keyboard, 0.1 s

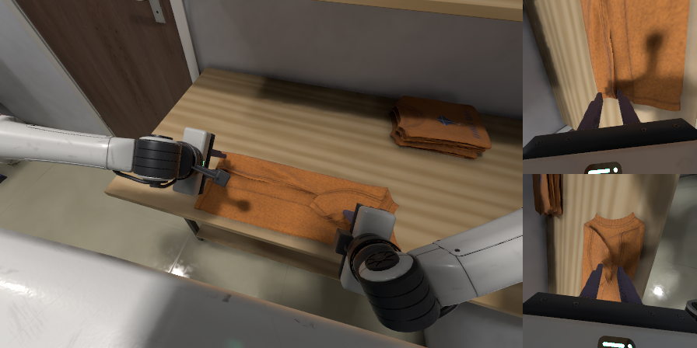R 189 465 196, 18 77 61, -22 63 -74, 35. L -112 468 367, 17 79 58, -22 61 -76, 35. Base. Head 14 54. Camera 1289, 0 81 58, 100 0 0

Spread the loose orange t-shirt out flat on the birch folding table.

R> r4 s3 k2 L> a2 r5 s5 k2 j1
